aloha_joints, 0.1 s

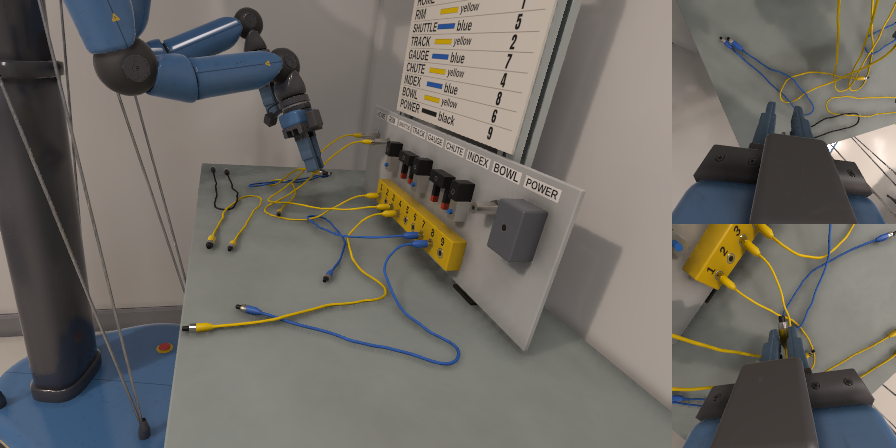R joints -42 12 88 -25 -90 66, 490 31 128, 41 -20 -89, -44 -90 1, 14. L joints 22 -19 136 12 -99 -31, 362 277 204, 36 -8 -93, -22 -97 0, 25. Torso joints 789. Base. Camera 505 -876 362, 5 92 -38, 99 -1 12
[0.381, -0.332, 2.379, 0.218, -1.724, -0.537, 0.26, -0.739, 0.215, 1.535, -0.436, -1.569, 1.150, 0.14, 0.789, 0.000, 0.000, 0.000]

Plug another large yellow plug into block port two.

[0.380, -0.332, 2.379, 0.217, -1.724, -0.536, 0.26, -0.680, 0.221, 1.523, -0.385, -1.473, 0.949, 0.00, 0.789, 0.000, 0.000, 0.000]
